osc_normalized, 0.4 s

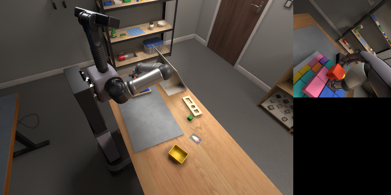R 325 132 958, -2 0 -100, 20 98 0, 43, tips 13 11 105, 20 67 106, 6 67 106, -9 35 48. Base. Camera -98 -737 1820, 34 56 -76, 85 -53 -1

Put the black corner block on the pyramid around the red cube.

[0.000, 0.000, 0.000, 0.000, 0.000, 0.000, -0.73, -0.007, -0.034, 0.001, 0.001, 0.033, -0.004, 0.000, 0.033, 0.000, 0.000, -0.009, 0.029, 0.000, 0.000, 0.000]
